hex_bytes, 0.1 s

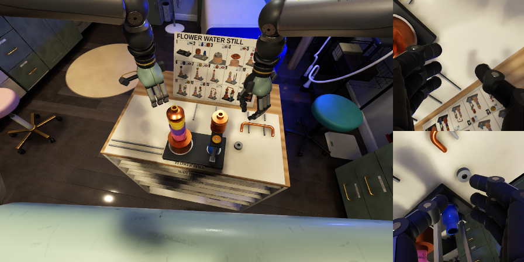R 200 488 394, -4 97 -25, 67 -17 -72, 26, tips 0 -22 144, 23 22 146, 0 22 146, -23 21 146. L -154 461 443, -1 100 0, -51 -1 86, 40, tips 0 30 145, 23 -28 146, 0 -28 146, -23 -28 146. Base. Head 3 58. Camera 1516, 0 85 53, 100 0 0

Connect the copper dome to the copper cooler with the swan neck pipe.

8BC7E08737D87D796BC7A800800800800800800800800800800800800800800800800800800AF1800800800800800800800800800800800800800800800800800
